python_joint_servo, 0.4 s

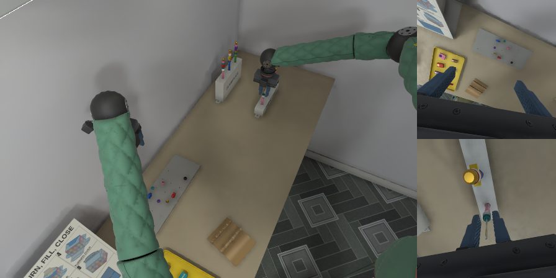R joints 60 85 -84 80 91 -65 -86, 608 -859 119, 0 0 -100, -99 15 0, 23. L joints 71 0 -51 70 56 -116 55, 888 -150 421, 0 0 -100, 0 -100 0, 110. Torso joints 835. Base. Camera 501 206 1123, 22 -56 -80, -94 -33 -2
right.servo_j([1.046, 1.476, -1.473, 1.402, 1.587, -1.135, -1.499])
right.gripper.move(0.023)
left.servo_j([1.245, 0.003, -0.896, 1.225, 0.971, -2.028, 0.960])
left.gripper.move(0.110)
torso.move(0.835)
base.move(0.000, 0.000, 0.000)

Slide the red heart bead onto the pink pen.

right.servo_j([1.058, 1.493, -1.456, 1.423, 1.583, -1.163, -1.494])
left.servo_j([1.245, 0.003, -0.896, 1.226, 0.971, -2.028, 0.961])
